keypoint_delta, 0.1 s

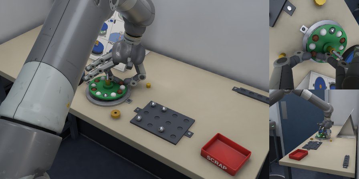R -50 673 907, -22 97 0, -97 -22 2, 12, tips 0 -20 158, 30 124 157, 0 16 161, -30 125 157. Camera 701, 0 61 79, 100 0 0

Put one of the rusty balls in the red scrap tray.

R500501500488497500512503500t500502498i500494505m500495496r500494505
